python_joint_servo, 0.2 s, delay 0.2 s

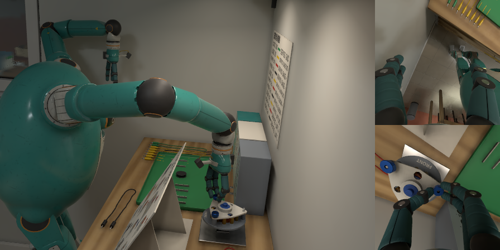R joints 107 85 -110 102 -76 65 117, 452 -379 101, 0 0 -100, -9 100 0, 12, tips 0 -15 145, 12 14 146, -12 14 146. L joints 85 123 -49 132 -56 95 -53, 253 375 298, 0 0 -100, 0 -100 0, 126, tips 0 75 145, 12 -74 147, -12 -74 147. Torso joints 471. Base. Camera -51 -1385 691, 34 89 -31, 94 -34 7
right.servo_j([1.864, 1.484, -1.925, 1.781, -1.331, 1.139, 2.045])
right.gripper.move(0.012)
right.move_thumb(0.000, -0.015, 0.145)
right.move_index(0.012, 0.014, 0.146)
right.move_middle(-0.012, 0.014, 0.146)
left.servo_j([1.481, 2.138, -0.862, 2.306, -0.973, 1.666, -0.926])
left.gripper.move(0.126)
left.move_thumb(0.000, 0.075, 0.145)
left.move_index(0.012, -0.074, 0.147)
left.move_middle(-0.012, -0.074, 0.147)
torso.move(0.471)
base.move(0.000, 0.000, 0.000)

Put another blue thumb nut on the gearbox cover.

right.servo_j([1.842, 1.477, -1.900, 1.771, -1.333, 1.147, 1.470])
right.gripper.move(0.017)
right.move_thumb(0.000, -0.018, 0.146)
right.move_index(0.012, 0.017, 0.146)
right.move_middle(-0.012, 0.018, 0.146)
left.servo_j([1.479, 2.136, -0.863, 2.306, -0.974, 1.666, -0.925])
